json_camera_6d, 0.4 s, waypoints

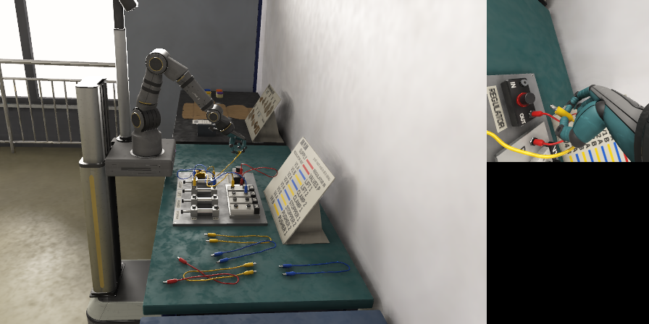R -17 -34 1824, 8 99 11, 90 -12 43, 2, tips 15 28 90, 17 47 91, 6 38 53. Base. Camera 832, 6 -92 -39
{"arm": {"position": [-0.017, -0.034, 1.824], "rotation": [-0.435, -0.061, 0.899, 0.897, -0.119, 0.426], "gripper": 0.002, "thumb": [0.015, 0.028, 0.090], "index": [0.017, 0.047, 0.091], "middle": [0.006, 0.038, 0.053]}, "base": [0.000, 0.000, 0.000]}

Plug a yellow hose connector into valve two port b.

{"arm": {"position": [-0.017, -0.004, 1.734], "rotation": [-0.685, 0.282, 0.672, 0.610, -0.282, 0.740], "gripper": 0.000, "thumb": [0.017, 0.036, 0.087], "index": [0.017, 0.040, 0.087], "middle": [0.006, 0.038, 0.053]}, "base": [0.000, 0.000, 0.000]}
